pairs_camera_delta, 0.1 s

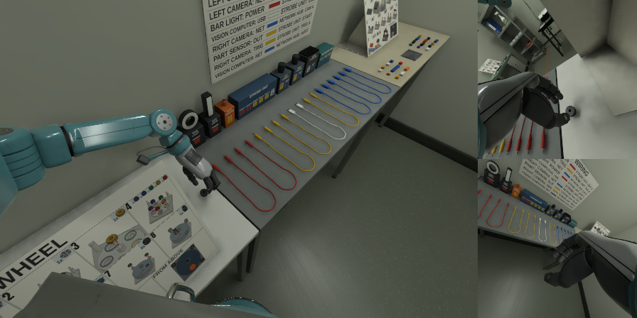R 507 -34 378, 0 61 79, -21 -77 60, 34, tips 15 22 125, 24 72 125, 6 71 125. L -112 79 657, 0 61 79, -90 -35 27, 32, tips 15 -24 124, 24 -71 125, 6 -72 125. Base. Head 10 52. Camera 621, 0 -61 -79

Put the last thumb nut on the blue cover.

R: position x=+0 y=+0 z=+0 thumb thumb_x=+0 thumb_y=+0 thumb_z=+0 index index_x=+0 index_y=+0 index_z=+0 middle middle_x=+0 middle_y=+0 middle_z=+0 | L: position x=+0 y=+1 z=-1 rotation rx=+0.3 ry=+0.0 rz=+0.0 grip=+4 thumb thumb_x=-1 thumb_y=+3 thumb_z=+0 index index_x=+0 index_y=-1 index_z=+0 middle middle_x=+0 middle_y=-1 middle_z=+0
